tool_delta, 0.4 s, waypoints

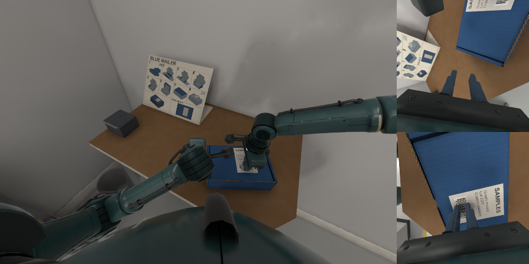R 181 489 302, 0 100 3, 3 -3 100, 13. L -3 427 305, 0 77 64, -3 64 -77, 30. Base. Camera 574, 0 71 70, 100 0 0

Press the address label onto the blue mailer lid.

R461502455492500500537 L500500501 B500500500
